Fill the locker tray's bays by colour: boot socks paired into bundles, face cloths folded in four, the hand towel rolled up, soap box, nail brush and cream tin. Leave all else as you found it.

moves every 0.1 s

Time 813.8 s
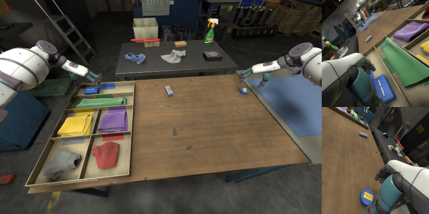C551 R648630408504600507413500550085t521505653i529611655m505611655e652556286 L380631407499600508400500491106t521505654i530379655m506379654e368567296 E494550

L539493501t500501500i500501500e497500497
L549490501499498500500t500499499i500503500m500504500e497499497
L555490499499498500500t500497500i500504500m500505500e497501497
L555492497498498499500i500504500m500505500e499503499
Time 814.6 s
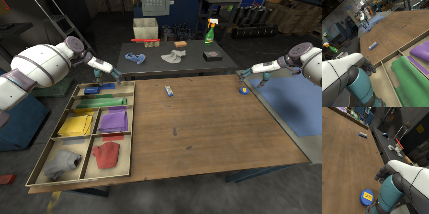C551 R648630408504600508413500550085t521505653i529611655m505611655e652556287 L420626407498600505401499485091t522499654i530388655m506388654e369569296 E494550

L554499502499498498500t500497500e513504511
L555498502499498499500t500497500i500503500m500503500e515503512
L555499502500498499500t500497500e517503513
L556501502499498500500t500497500i500503500m500503500e519504514
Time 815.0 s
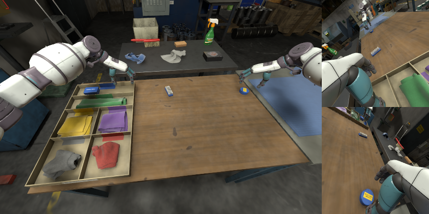C551 R648630408504600507413500550085t521505653i529611655m505611655e652556287 L442625407499600503402500482084t522495654i530391655m506391654e375570301 E494550

L556503501499497499500t500497500e520504514
L555504501t500497500i500503500m500503500
L556503500500498499500t500497500
L558503499500498500500t500497500i500503500m500503500
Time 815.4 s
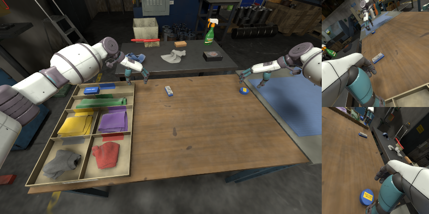C551 R648630408504600507413500550085t521505653i529611655m505611655e652556287 L465626407500600502402500479077t522492654i530394655m506394654e384572307 E494550

L558503500500498500500t500497500e527502516
L557503503500498500500e529500517
L557506504500497499500t500492500i500505500m500503500e533502517
L558509504499497499500t500499500i500503500e536504516
